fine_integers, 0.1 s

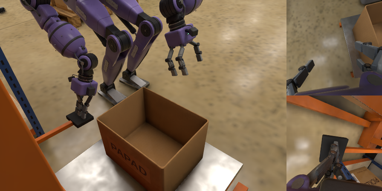R 181 -404 192, 0 -42 -91, 0 -91 42, 0. L 533 -49 397, 42 0 -91, 0 -100 0, 128. Camera 944 -707 873, -57 53 -62, 72 69 -7
18082,-40410,19223,27098,7,-27,0,53331,-4928,39665,30645,35,6810,12765

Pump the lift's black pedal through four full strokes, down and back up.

18056,-40502,23423,27060,18,-12,0,53317,-4940,39642,30645,34,6800,12765
